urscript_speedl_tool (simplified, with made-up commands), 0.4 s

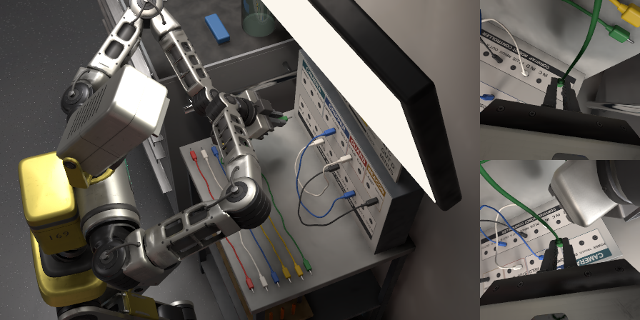R 83 1393 1075, 66 66 36, -34 -17 93, 12. L 60 1492 1136, 75 65 15, -40 27 87, 12. Base. Camera 1603, -1 83 56, 100 1 0

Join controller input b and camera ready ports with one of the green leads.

right: speedl(in_tool([-0.084, 0.021, 0.100, -0.06, 0.01, -0.04]), a=5)
right: rq_move(255)
left: speedl(in_tool([-0.082, -0.019, 0.103, 0.05, 0.02, 0.05]), a=5)
left: rq_move(255)
set_base([0.000, 0.000, 0.000])
